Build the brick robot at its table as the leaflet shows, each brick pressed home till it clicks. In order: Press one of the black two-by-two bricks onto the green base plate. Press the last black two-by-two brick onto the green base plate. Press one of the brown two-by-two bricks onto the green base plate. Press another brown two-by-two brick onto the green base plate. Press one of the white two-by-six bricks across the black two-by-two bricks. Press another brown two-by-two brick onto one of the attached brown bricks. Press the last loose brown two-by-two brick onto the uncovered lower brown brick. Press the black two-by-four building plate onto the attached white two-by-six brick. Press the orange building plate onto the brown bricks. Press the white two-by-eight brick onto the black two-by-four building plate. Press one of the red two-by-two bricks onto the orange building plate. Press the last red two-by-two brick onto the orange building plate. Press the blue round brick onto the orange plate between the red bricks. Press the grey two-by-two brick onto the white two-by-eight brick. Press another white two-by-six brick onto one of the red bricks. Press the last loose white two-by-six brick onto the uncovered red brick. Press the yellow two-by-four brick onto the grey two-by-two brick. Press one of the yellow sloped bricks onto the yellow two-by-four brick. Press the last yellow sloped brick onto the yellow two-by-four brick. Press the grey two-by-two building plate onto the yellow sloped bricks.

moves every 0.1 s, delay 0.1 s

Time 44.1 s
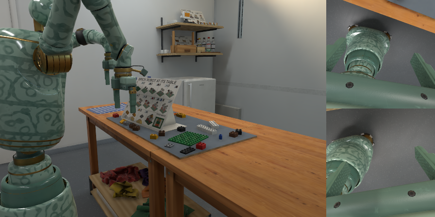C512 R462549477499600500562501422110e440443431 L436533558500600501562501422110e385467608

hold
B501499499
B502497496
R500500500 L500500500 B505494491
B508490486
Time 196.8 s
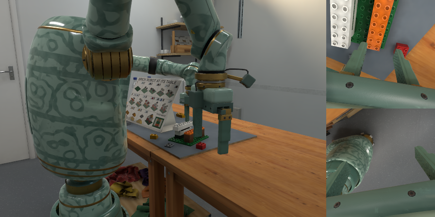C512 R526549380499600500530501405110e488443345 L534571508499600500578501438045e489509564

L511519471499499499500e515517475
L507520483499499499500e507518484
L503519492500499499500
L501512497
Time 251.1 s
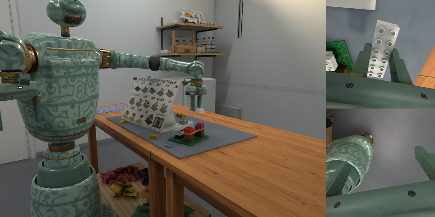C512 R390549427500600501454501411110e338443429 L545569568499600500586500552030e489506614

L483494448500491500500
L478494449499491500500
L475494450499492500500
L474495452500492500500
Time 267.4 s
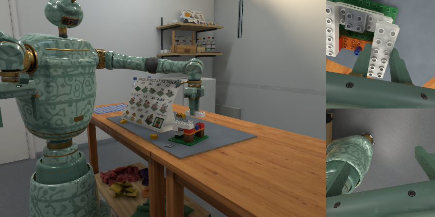C512 R384549436500600501454501411110e333443437 L538568534501600500563499578030e487509586

hold
hold
hold
L499505500
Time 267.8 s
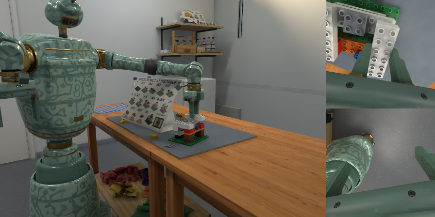C512 R384549436500600501454501411110e333443437 L538571534501600500564499577030e486511585

L499510500
L499509501
L499505501
L500503500
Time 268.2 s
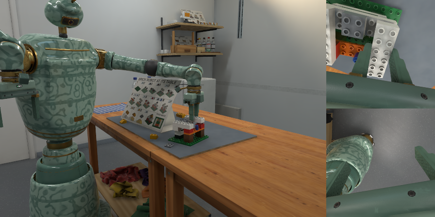C512 R384550436500600501454501411110e333443437 L537574534501600500564499577030e486512585

L500503500
hold
L500502500500500500500
hold
hold
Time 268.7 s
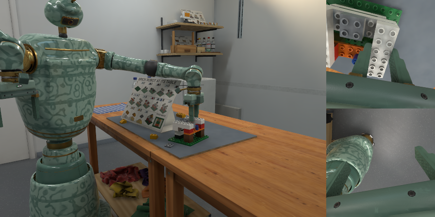C512 R384549436500600501454501411110e333443437 L537575534501600500564499577030e486513585

L500505500
L500509500
L500513500
L500516500
L500514500500500501500
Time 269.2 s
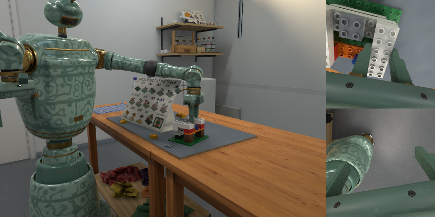C512 R384549436500600501454501411110e333443437 L537575534501600500564499577030e486513584

hold
hold
L499507500
L499501500500500501515
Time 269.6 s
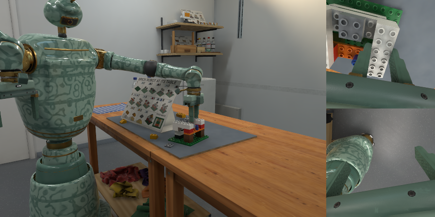C512 R384549436500600501454501411110e333443437 L537576534501600500564499577030e486513584

L499500500
hold
L499498501
L500496501
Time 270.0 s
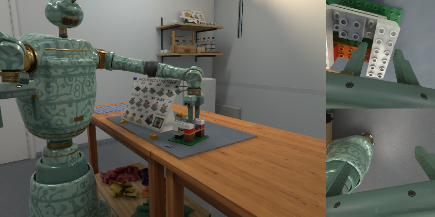C512 R384550436500600501454501411110e333443438 L537576534501600500564500577045e486513585

L500487501
L500478505
L502478522500502500500
L503487539500503500500
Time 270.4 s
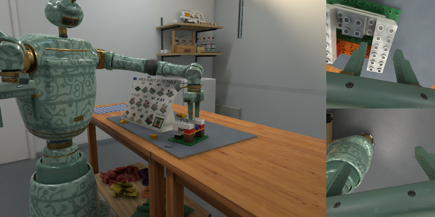C512 R384549436500600501454501411110e333443438 L538571535501600500564500577045e487510586

L504497551500504500500
L504503556500504500500
L504506556500504501500
L505508556500504501500
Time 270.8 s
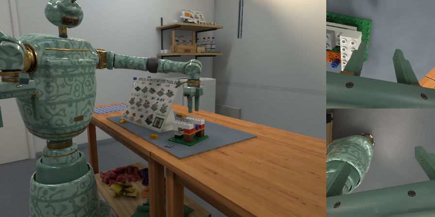C512 R384549436500600501454501411110e333443437 L539568554501600500568500573045e487509605

L504509556500504500500
L502509556500504500500
L499508556501504500500
L497509556501504500500
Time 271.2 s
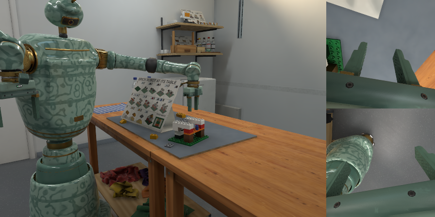C512 R384549436500600501454501411110e333443437 L541572578500600499573500569045e483509621

L494509556500504500500
L492508555500504500500
L489508555500504500500
L486509554500503500500
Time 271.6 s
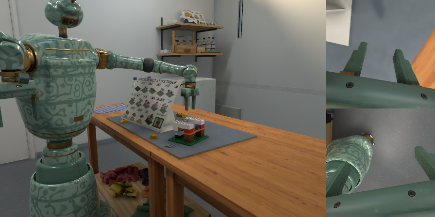C512 R384549436500600501454501411110e333443437 L539576602501600500577500564045e476509636

L484509553500504500500
L483508551500504500500
L484507545500503500500
L486506537500502500500
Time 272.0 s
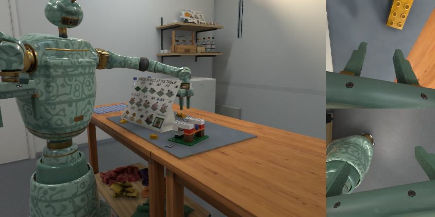C512 R384549436500600501454501411110e333443437 L533580625501600500580500560045e466508649

L489504529500502501500
L492503522501502501500
L496501512
L498500504500500500500
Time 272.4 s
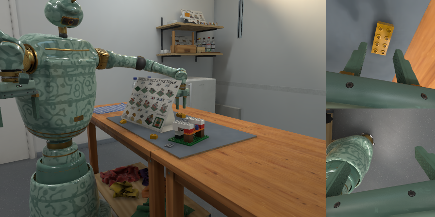C512 R384549436500600501454501411110e333443437 L529582638500600500582500557045e461506654

hold
hold
hold
hold
L500510498
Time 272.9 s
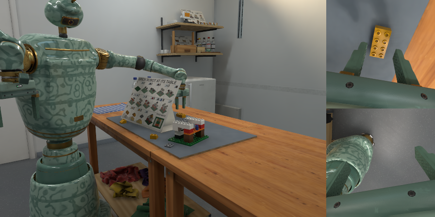C512 R384549436500600501454501411110e333443437 L528582639500600500582500557045e461506655

L500521497500499499500
L500524497
L500521499
L500514500500500500500
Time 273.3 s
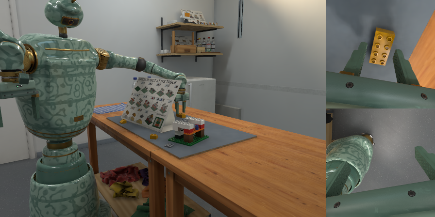C512 R384549436500600501454501411110e333443437 L528590638500600500582500557045e462508653

L500508501
hold
hold
hold
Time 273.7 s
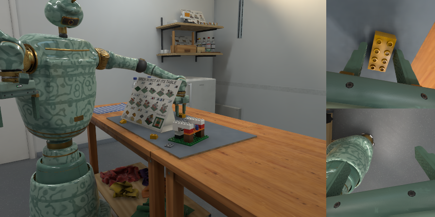C512 R384549436500600501454501411110e333443437 L528593638500600500582500557045e463510652

L500500500500500500485
hold
L499500499
hold
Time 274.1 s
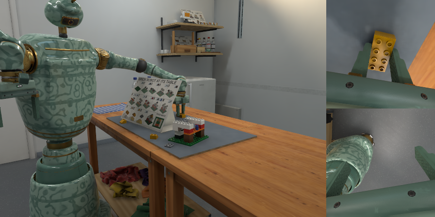C512 R384549436500600501454501411110e333443437 L528593638500600500582500557031e463510652

L499499500500500500490
L500499500500500500490
L500499500500500500490
L500500500
hold
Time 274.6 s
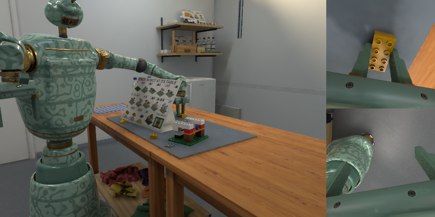C512 R384549436500600501454501411110e333443437 L528593638500600500582500557030e463510652

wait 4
L499487500
L500475498500501500500
L504470486500506500500
L508473472500511500500
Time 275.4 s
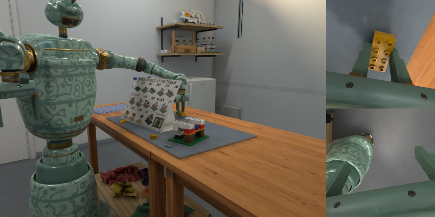C512 R384549436500600501454501411110e333443437 L528588638500600500582500557030e462508653

L511478459500515500500
L513483452500516500500
L514486448500516500500
L514488448500516500500
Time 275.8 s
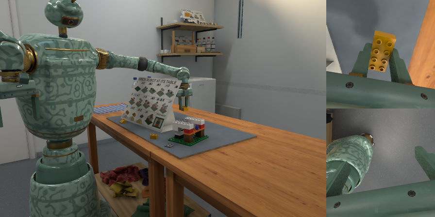C512 R384549436500600501454501411110e333443437 L533579622500600500592500540030e467508648

L515490448500517500500
L514490448500517500500
L514490448500516499500
L514490448500516499500
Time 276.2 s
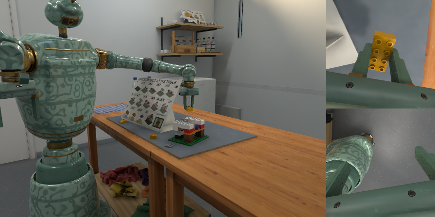C512 R384549436500600501454501411110e333443437 L539574600500600500599500516030e476509635

L514490448500516500500
L513489447500517500500
L511489447500517499500
L507489447500516499500
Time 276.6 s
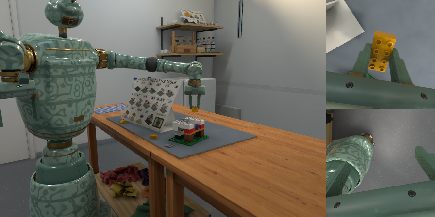C512 R384549436500600501454501411110e333443437 L545570577500600500600500491030e484508617

L500489447500516499500
L493488448499516499500
L483488451499516500500
L475488454500516500500
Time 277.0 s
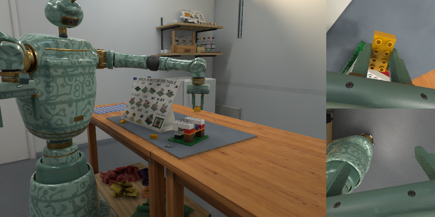C512 R384549436500600501454501411110e333443437 L545565554500600500595499468030e488505599

L467490459500517500500
L463493464500516500500
L465498471500513501500
L472504478499511501500
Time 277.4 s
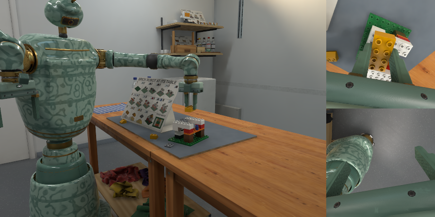C512 R384549436500600501454501411110e333443437 L532561536501600500584499446030e488503594

L483511487499508501500
L492515494
L497511498500501500500
hold
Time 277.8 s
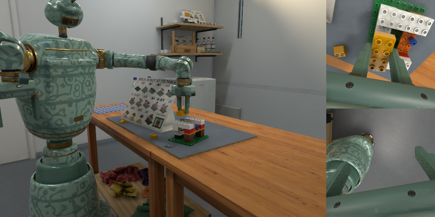C512 R384549436500600501454501411110e333443437 L524565530500600499577500436030e488505593

hold
hold
L502501501500500501500
L503503502
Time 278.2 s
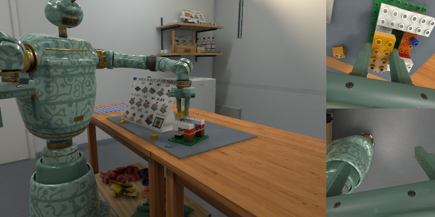C512 R384549436500600501454501411110e333443437 L524566530500600499577500436030e488506592

L502505502
L501506501
L500505501
L499504500
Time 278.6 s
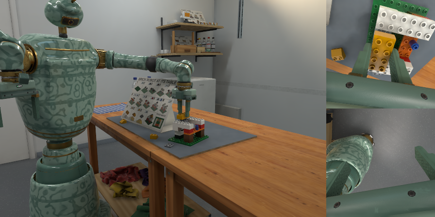C512 R384549436500600501454501411110e333443437 L525569530499600499577500436030e487507592

L499503500
L500503500
hold
hold
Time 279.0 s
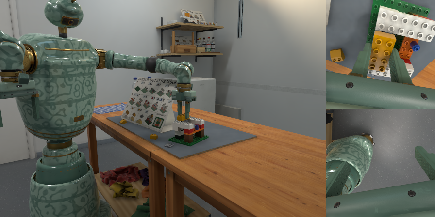C512 R384549436500600501454501411110e333443437 L525570530499600500577500436030e487508592

L500504501
L500507501
L500509501501500500500
L500510501
L500510501
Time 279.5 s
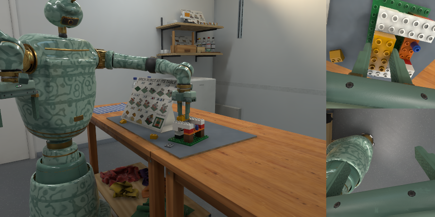C512 R384549436500600501454501411110e333443437 L525571530499600500577500436030e487508591

hold
hold
L500504501
L500500501500500500515
L500499501
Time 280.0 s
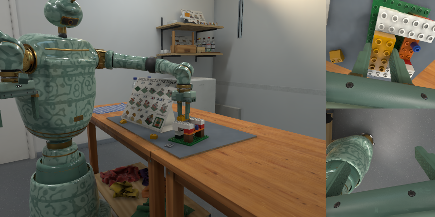C512 R384550436500600501454501411110e333443437 L525571530500600500577500436030e487508591

hold
hold
L499497500
L499488500500501500500
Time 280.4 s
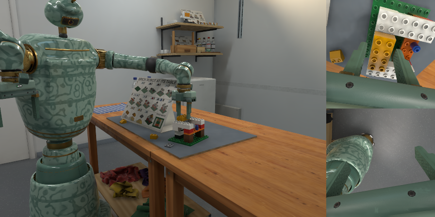C512 R384549436500600501454501411110e333443438 L525571530500600500577500436045e487508592

L496478500
L482480497500503500500
L465489494501506500500
L454501494501508500500
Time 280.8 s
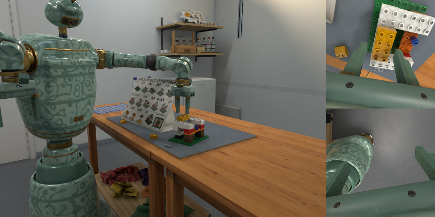C512 R384549436500600501454501411110e333443437 L521564530500600500575500434045e488504594

L449510495500508501500
L447516497500508501500e499515509
L447517499500507501500
L447516501500508501500
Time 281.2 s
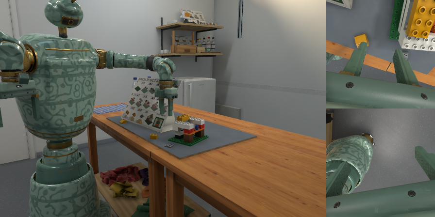C512 R384549436500600501454501411110e333443438 L501567527500600500567500426045e488507598

L447515503500508500500
L447516506500508500500
L447517506500508501500
L449516506500508501500
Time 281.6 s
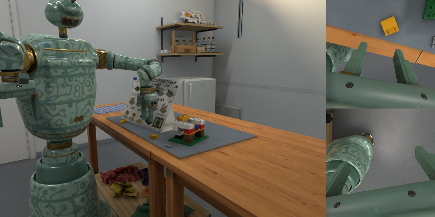C512 R384549436500600501454501411110e333443438 L479574529501600500558500419045e487512600

L452514506500507501500
L459512506500506501500
L468510505500505500500e497513494
L482505503
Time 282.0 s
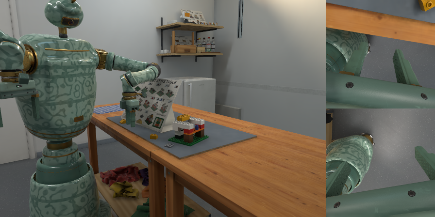C512 R384549436500600501454501411110e333443438 L459580531500600500549500413045e486517598

hold
hold
hold
hold
hold
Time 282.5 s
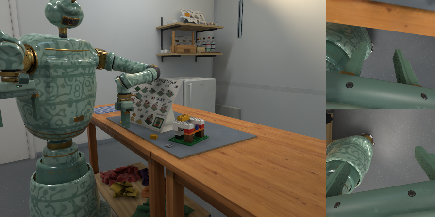C512 R384549436500600501454501411110e333443438 L454582532500600500547500412045e485520597

B502498503
B505494510
B508489517
B511484524
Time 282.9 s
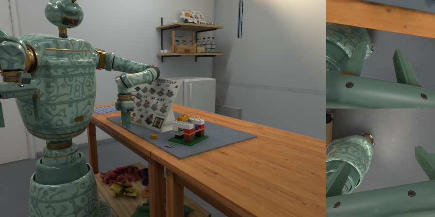C512 R387549435500600501456501410110e334443436 L455582532500600500549499413045e485520597

B515480530
B518476536
B521473542
B524470547
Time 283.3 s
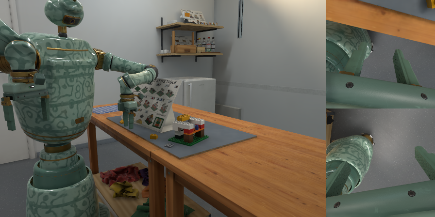C512 R400549426500600501465501406110e346443424 L459582530500600500557500418045e482520598

B526467551
B528465555
B530463558
B531462560
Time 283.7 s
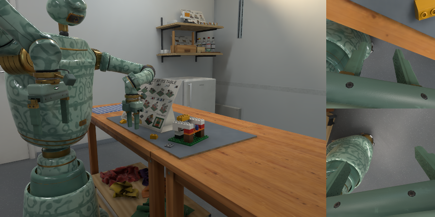C512 R423549416500600501480501402110e370443406 L465582527500600500569500428045e478520598

B532461561
B532461562
B531462561
B530462559
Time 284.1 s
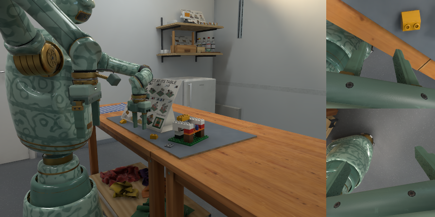C512 R452550409499600501498501400110e401443389 L473582526500600500581500442045e473520598

B529464557
B528466554
B526468550
B523470546
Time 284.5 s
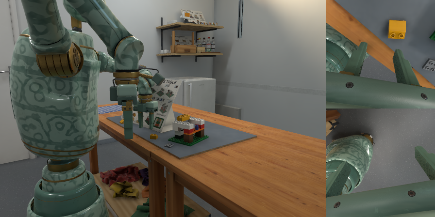C512 R479550407499600501514501401110e433443379 L480582525500600500590500456045e468520597

B520474541
B517478534
B514481528
B511486522
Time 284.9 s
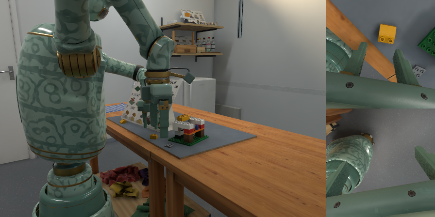C512 R498550408499600500526501403110e457443375 L485582526500600500594500467045e465520595

B508490515
B504495507
hold
hold
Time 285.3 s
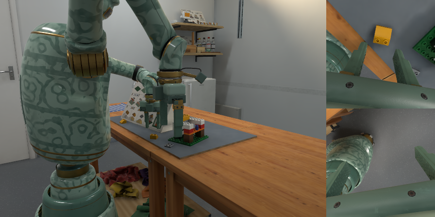C512 R504550409499600501529501404110e466443374 L487582526500600500595500470045e464520595

L501508504
L503517508
L502523506
L500523502
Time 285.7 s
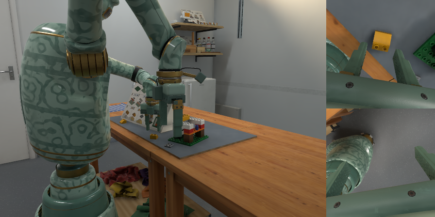C512 R504550409499600500529501404110e466443374 L488586528500600500595500470045e463521595

L500517500
L500509500
L500503500
hold
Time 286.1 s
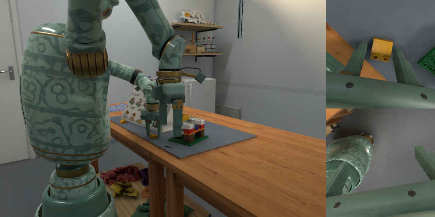C512 R504549409499600500529501404110e466443374 L488593529500600500595500470045e461525595

hold
L500499500500500500485
hold
hold
L499500500500500500497
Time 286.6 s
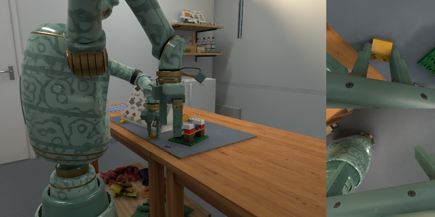C512 R504549409499600500529501404110e466443374 L488593529500600500595500470031e461525595

L499500500500500500490
L499500500500500500490
L500499500500500500490
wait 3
L499489500
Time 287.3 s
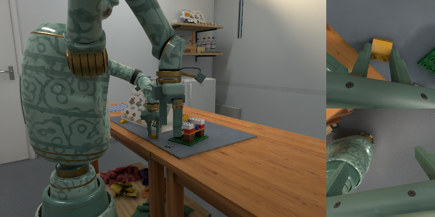C512 R504549409499600500529501404110e466443374 L488593529500600500595500470030e461525595

L499477500
L501466500500503500500
L503460500500506500500
L507455501500508500500
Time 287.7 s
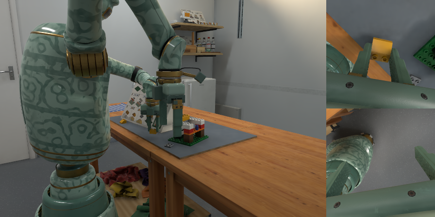C512 R504549409499600500529501404110e466443374 L488584529501600500595499468030e462520596

L513454502500509501500
L522456502500510501500
L530462503500510500500
L539472504500509500500e511481491
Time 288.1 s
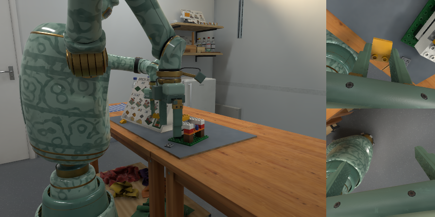C512 R504549409499600500529501404110e466443374 L494565529500600500590500456030e466507596

L545481505500509500500e513487487
L547489505500510500500
L546495505500509499500
L540502505500508498500
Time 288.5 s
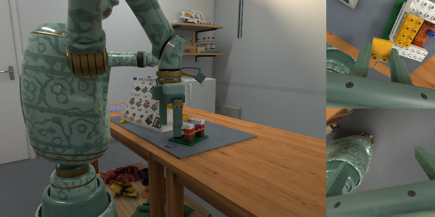C512 R504549409499600500529501404110e466443374 L512556531499600499583501444030e471500591

L531507504500506499500
L519513502500504499500
L508516501
L501511501
